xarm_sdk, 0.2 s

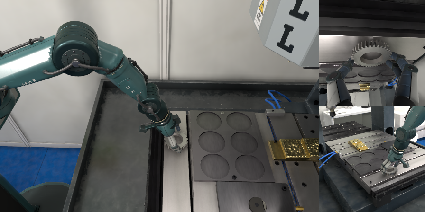R 652 126 235, 38 9 -92, -12 99 5, 70, tips 0 -44 122, 10 44 123, -10 37 123. Camera 615 -370 929, -3 68 -73, 100 3 -1
arm.set_servo_cartesian([652.3, 126.0, 235.4, 176.9, 22.7, -174.5])
arm.set_gripper_position(565)
arm.move_thumb(0.0, -44.2, 122.0)
arm.move_index(9.7, 44.2, 123.4)
arm.move_middle(-9.7, 37.1, 123.3)

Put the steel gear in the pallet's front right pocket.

arm.set_servo_cartesian([665.1, 114.8, 261.6, 176.5, 24.7, -176.2])
arm.set_gripper_position(448)
arm.move_thumb(0.0, -6.5, 113.7)
arm.move_index(9.7, 8.9, 117.5)
arm.move_middle(-9.7, 10.9, 118.1)
